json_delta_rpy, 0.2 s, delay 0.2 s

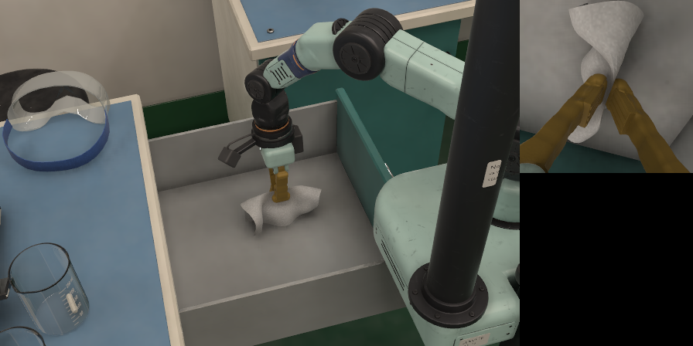R 319 251 56, -9 -1 -100, 100 0 -9, 2. Camera -449 408 889, 70 -11 -71, -23 -97 -7

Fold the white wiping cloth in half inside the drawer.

{"arm": {"position": {"x": 10.0, "y": -0.2, "z": -9.6}, "rotation": {"roll": -0.2, "pitch": 0.8, "yaw": 0.0}, "grip": 0.06}}
